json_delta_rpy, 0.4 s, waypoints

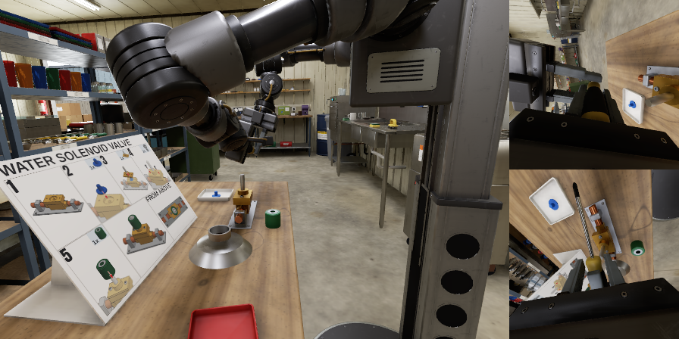R 426 -48 201, 26 31 -91, -96 -1 -28, 36. L 428 -31 203, 11 -93 -35, 25 37 -90, 29. Camera 137 759 336, 32 -92 -23, -95 -32 -3

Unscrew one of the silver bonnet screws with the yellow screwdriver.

{"right": {"position": {"x": 0.2, "y": 0.0, "z": -0.2}, "rotation": {"roll": 0.1, "pitch": -0.1, "yaw": 0.0}, "grip": 0.50}, "left": {"position": {"x": 0.0, "y": -0.7, "z": 0.6}, "rotation": {"roll": 0.0, "pitch": -0.1, "yaw": 0.1}, "grip": 0.00}}
